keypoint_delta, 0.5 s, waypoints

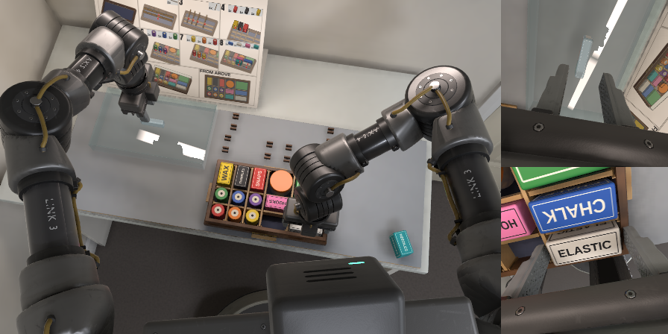R 118 1056 256, 0 100 0, 99 0 -17, 85. L -259 985 523, 0 100 0, 17 0 98, 36. Base. Camera 1113, -1 93 36, 100 1 0

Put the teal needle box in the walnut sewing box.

R500471500499499500499499500 B500500500
